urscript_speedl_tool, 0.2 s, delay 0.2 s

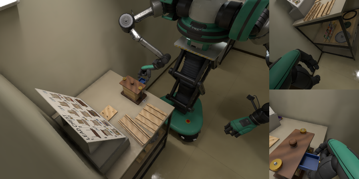R -16 765 698, -34 84 -42, -78 0 63, 24, tips 14 20 124, 15 73 125, 6 45 63, -10 43 56, -22 41 51. L 457 827 336, 0 100 0, 98 0 18, 13, tips 15 -33 124, 24 -61 125, 7 -61 125, -10 -40 66, -21 -39 60. Base. Camera 1672, -7 78 63, 100 9 0

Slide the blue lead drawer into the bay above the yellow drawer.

speedl(in_tool([0.009, -0.003, 0.014, -0.05, 0.04, 0.09]), a=5) # right
rq_move(231) # right
set_thumb([0.000, 0.000, 0.000]) # right
set_index([0.000, 0.000, 0.000]) # right
set_middle([0.000, 0.000, 0.000]) # right
set_ring([0.000, 0.000, 0.000]) # right
set_little([0.000, 0.000, 0.000]) # right
speedl(in_tool([0.000, 0.000, 0.000, 0.00, 0.00, 0.00]), a=5) # left
rq_move(220) # left
set_thumb([0.000, 0.000, 0.000]) # left
set_index([0.000, 0.000, 0.000]) # left
set_middle([0.000, 0.000, 0.000]) # left
set_ring([0.000, 0.000, 0.000]) # left
set_little([0.000, 0.000, 0.000]) # left
set_base([0.000, 0.000, 0.00])
